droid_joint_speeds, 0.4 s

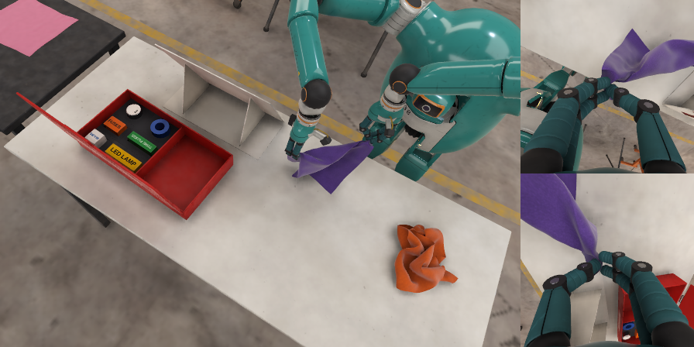R joints 106 62 -94 97 98 -70 45, 527 -186 162, 16 2 -99, 97 19 16, 0, tips 0 -16 143, 12 -4 144, -12 -3 145. L joints 143 29 -111 105 -48 56 29, 340 -53 209, 2 2 -100, 61 -79 0, 0, tips 0 6 145, 12 -3 146, -12 -3 146. Torso joints 476. Base. Camera 1015 85 1041, -37 -29 -88, -70 71 6

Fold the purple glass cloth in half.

[0.24, 0.26, 0.04, 0.73, 0.14, -0.16, 0.39, 1.00, 0.000, 0.000, 0.000, 0.000, 0.000, 0.000, 0.000, 0.000, 0.000, 0.24, 0.68, 0.12, 0.48, 0.00, 0.30, -0.54, 1.00, 0.000, 0.000, 0.000, 0.000, 0.000, 0.000, 0.000, 0.000, 0.000, -0.001, 0.000, 0.000, 0.000]
